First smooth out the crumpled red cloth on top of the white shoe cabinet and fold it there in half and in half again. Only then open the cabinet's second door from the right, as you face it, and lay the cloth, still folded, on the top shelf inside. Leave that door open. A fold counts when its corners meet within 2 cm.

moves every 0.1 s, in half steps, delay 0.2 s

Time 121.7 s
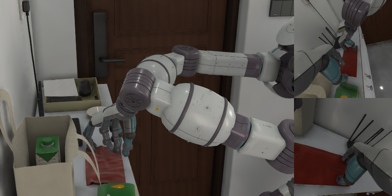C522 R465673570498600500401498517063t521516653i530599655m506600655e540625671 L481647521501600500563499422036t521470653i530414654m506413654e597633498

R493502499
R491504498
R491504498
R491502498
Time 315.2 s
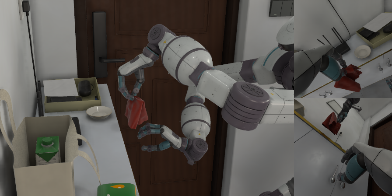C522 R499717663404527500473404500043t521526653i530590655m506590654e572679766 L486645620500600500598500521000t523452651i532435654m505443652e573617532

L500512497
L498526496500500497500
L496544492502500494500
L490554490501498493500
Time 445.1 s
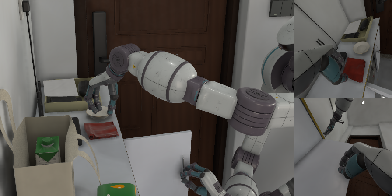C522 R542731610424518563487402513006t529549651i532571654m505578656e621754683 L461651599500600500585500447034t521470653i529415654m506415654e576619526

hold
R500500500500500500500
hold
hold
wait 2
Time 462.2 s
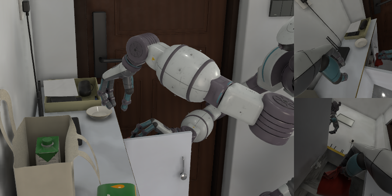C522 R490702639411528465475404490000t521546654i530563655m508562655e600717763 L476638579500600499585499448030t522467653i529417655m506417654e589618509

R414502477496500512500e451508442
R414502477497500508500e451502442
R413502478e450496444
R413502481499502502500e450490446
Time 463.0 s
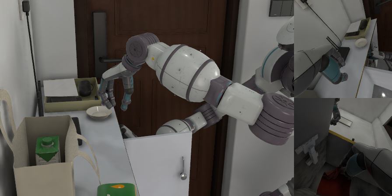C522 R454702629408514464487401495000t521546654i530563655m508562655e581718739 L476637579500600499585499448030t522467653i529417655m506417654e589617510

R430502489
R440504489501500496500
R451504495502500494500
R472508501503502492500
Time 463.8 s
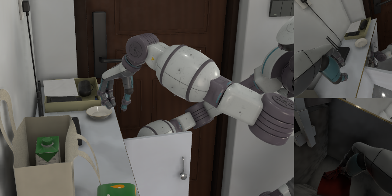C522 R431705626409519464482402493000t521546654i530563655m508562655e568712725 L476638579500600499585499448030t522467653i529417655m506417654e589617510

R507526513505500486500
R505518509504500488500e508500516
R505512506502500491500
R502506504
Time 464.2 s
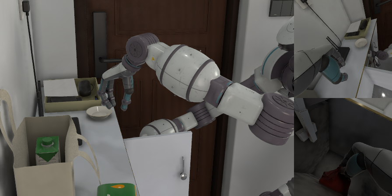C522 R432711628411529465473404489000t521546654i530563655m508562655e571714728 L476638579500600499585499448030t522467653i529417655m506417654e589617510

hold
hold
hold
hold
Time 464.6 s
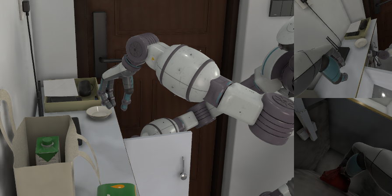C522 R432713630413534465468406488000t521546654i530563655m508562655e572714730 L476638579500600499585499448030t522467653i529417655m506417654e589617510

R506502499
R511502499
R520504500
R526506500503500500500
R527508501
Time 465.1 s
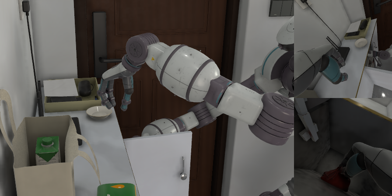C522 R434713630413534465468406488000t521546654i530563655m508562655e573715730 L476638579500600499585499448030t522467653i529417655m506417654e589617510

R525508504501498498500
R517514511502498494500
R511514516503498492500
R505516519503498490500
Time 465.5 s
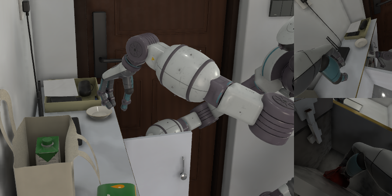C522 R440716630413536465467407486000t521546654i530563655m508562655e576716734 L476638579500600499585499448030t522467653i529417655m506417654e589617510

R504518521503498490500
R504516521505498491500
R504516518505498491500
R502514517503498490500e496480525
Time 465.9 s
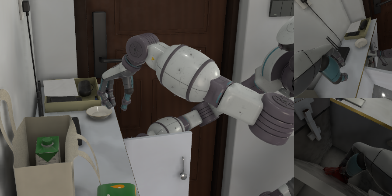C522 R441719634416543465461410483000t521547654i530563655m508562655e578716738 L476638579500600499585499448030t522467653i529417655m506417654e589617510

R501514518503498490500
R502512517505498491500
R502510514505500491500
R500508510
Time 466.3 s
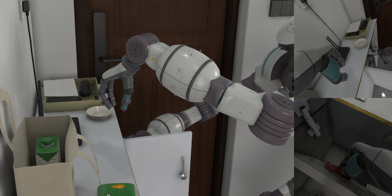C522 R442723638420549465455413480000t521547654i530563655m508562655e578712744 L476638579500600499585499448030t522467653i529417655m506417654e589618510

R499506504502500497500
hold
hold
R502500501
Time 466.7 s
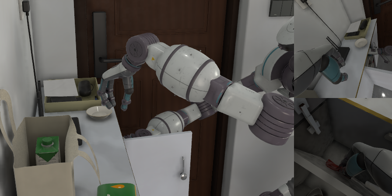C522 R442725640422553467452415478000t521547654i530563655m508562655e577710746 L476638579500600499585499448030t522467653i529417655m506417654e589618510

hold
R500500500
Rt505535484
R500498500t504524490i499485493m499495495
Rt502505497i500505500m498508499
Rt501492499i499507498m499514500
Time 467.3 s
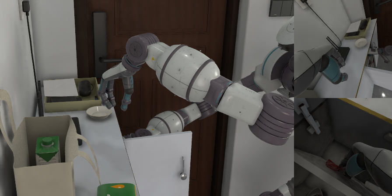C522 R442725640422553467451415478000t521546654i530563655m508562655e577709746 L476638579500600499585499448030t522467653i529417655m506417654e589618510

Rt501489500i499514499m499515500
Rt501488501i500514499
Rt500495501i500509501m500504500
Rt500495501i500502500
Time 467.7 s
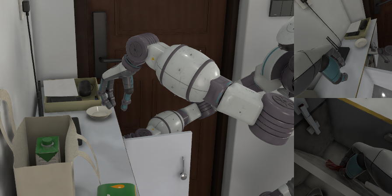C522 R442724640422553467451415478011t521542652i529571654m506575654e577709747 L476638579500600499585499448030t522467653i529417655m506417654e589618510

Rm500499500
R500500500t500495501i500498500m500499500
R500498500
R500498500t500495501
R500496500
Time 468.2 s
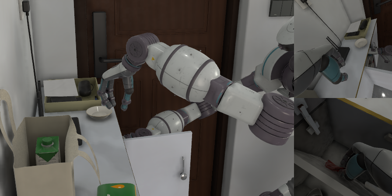C522 R442724640422553467451415478019t522539653i530579654m506579654e577709747 L476638579500600499585499448030t522467653i529417655m506417654e589618510

R500496500t500496501
R500496500t500494501i500503500m500503500
R500496500t500493501i500504500m500504500
R500494500
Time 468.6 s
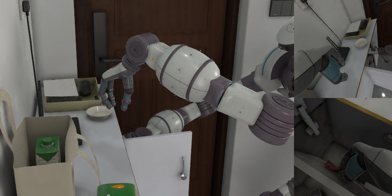C522 R442723640422553467451415478022t522536653i530578654m506578654e577708747 L476638579500600499585499448030t522467653i529417655m506417654e589618510

R503496500
R506498502t499497500
R514498505t499499499
R519498508
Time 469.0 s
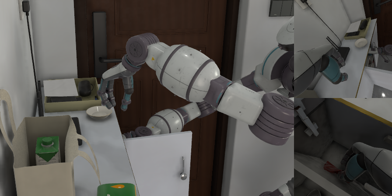C522 R442722640422553467451415478031t522531654i530582654m506582654e577708747 L476638579500600499585499448030t522467653i529417655m506417654e589618510

R525498510t500502499e513494523
R530498513t500503500e515494527
R532500514t500503500e518496526
R533500513e519498525
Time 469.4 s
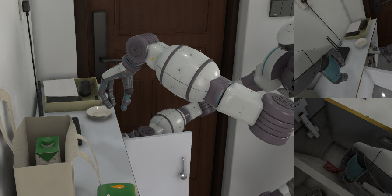C522 R446722642422553467451415478032t521530653i530582654m506582654e579707751 L476638579500600499585499448030t522467653i529417655m506417654e589618510

R536496513499500502500e522498527
R544492511498502503500t500501500e524500528
R559484513496506505500
R570478511498508506500
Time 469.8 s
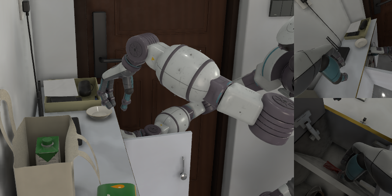C522 R454721645422553467452415479029t521533653i530582654m506582654e583706757 L476638579500600499585499448030t522467653i529417655m506417654e589618510

R577470512498510506500e534498534
R578464510498510503500e530490536
R578456510500508500500e525480540
R578448510501506498500e521472539
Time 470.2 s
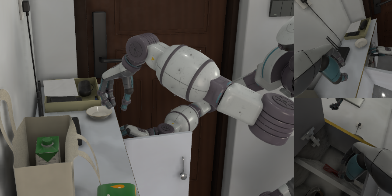C522 R468716648418549470454413483028t521533653i530582654m506582654e590707764 L476637579500600499585499448030t522467653i529417655m506417654e589618510

R577444509502506494500e515468537
R569446508502506494500e511470531
R552460505502504494500e506476522
R532476504
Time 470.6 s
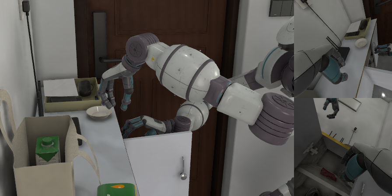C522 R485706651418551475452414486028t521533653i530582654m506582654e595701773 L476637579500600499585499448030t522467653i529417655m506417654e589617510

R513490503
hold
hold
hold
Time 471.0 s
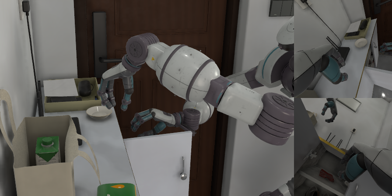C522 R493700652418553477449415486028t521533653i530582654m506582654e596698776 L476638579500600499585499448030t522467653i529417655m506417654e589617510

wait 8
R501500498
hold
hold
hold
hold
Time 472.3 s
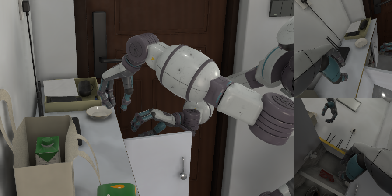C522 R493700652418553477449415486028t521533653i530582654m506582654e596698776 L476638579500600499585499448030t522467653i529417655m506417654e589617510

hold
hold
hold
hold
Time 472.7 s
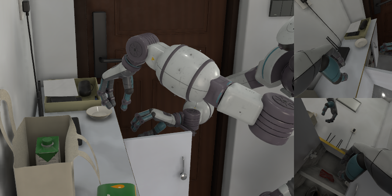C522 R493700652418553477449415486028t521533653i530582654m506582654e596698776 L476638579500600499585499448030t522467653i529417655m506417654e589617510

hold
hold
hold
hold
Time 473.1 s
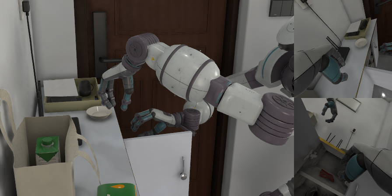C522 R493700652418553477449415486028t521533653i530582654m506582654e596698776 L476638579500600499585499448030t522467653i529417655m506417654e589617510

done
